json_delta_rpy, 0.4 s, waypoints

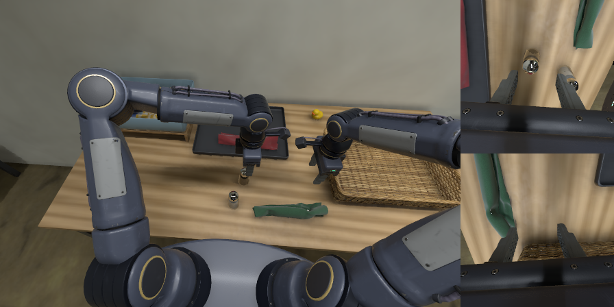R 401 -241 130, 0 0 -100, 100 7 0, 58. L 400 -24 149, 0 0 -100, -100 -7 0, 56. Base. Head 5 55. Camera 45 5 712, 57 5 -82, 9 -100 0

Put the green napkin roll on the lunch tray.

{"right": {"position": {"x": -66.2, "y": -32.9, "z": -14.6}, "rotation": {"roll": 0.1, "pitch": 0.2, "yaw": 1.8}, "grip": 0.57}, "left": {"position": {"x": -73.0, "y": -32.9, "z": -13.8}, "rotation": {"roll": 0.0, "pitch": 0.3, "yaw": 1.5}, "grip": 0.55}, "base": {"forward": 0.0, "left": -0.1, "turn_left": 0.0}, "head": {"pan": 0.1, "tilt": 0.0}}
